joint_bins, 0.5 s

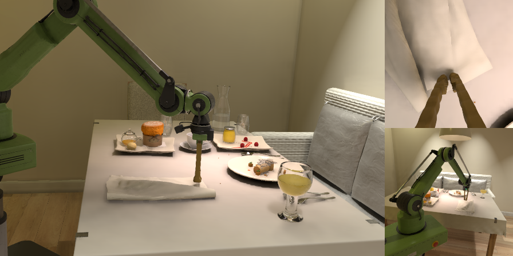R joints 72 50 128 1 90 -11, 311 -799 36, 0 0 -100, 87 49 0, 4. Torso joints 180. Camera -790 -1472 499, 82 53 -22, 55 -83 6

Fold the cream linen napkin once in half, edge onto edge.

128 130 130 128 128 128 19 128
